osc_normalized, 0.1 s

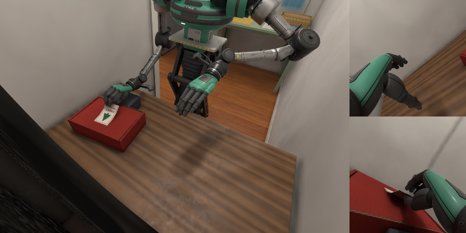R 513 -167 117, 80 -2 -61, 60 -7 79, 15, tips 11 42 123, 19 71 124, 3 73 124, -12 70 122, -28 72 109. L 481 222 276, 43 -7 -90, -89 14 -43, 96, tips 15 12 123, 21 -106 124, 4 -106 126, -13 -107 122, -28 -104 102. Base. Camera 912 417 694, -62 -36 -70, -53 85 4

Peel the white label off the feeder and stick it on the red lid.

[0.000, 0.000, 0.000, 0.000, 0.000, 0.000, 0.69, 0.000, 0.000, 0.000, 0.000, 0.000, 0.000, 0.000, 0.000, 0.000, 0.000, 0.000, 0.000, 0.000, 0.000, 0.000, 0.000, 0.000, 0.000, 0.000, 0.000, 0.000, -1.00, 0.000, 0.000, 0.000, 0.000, 0.000, 0.000, 0.000, 0.000, 0.000, 0.000, 0.000, 0.000, 0.000, 0.000, 0.000, 0.000, 0.000, 0.000]
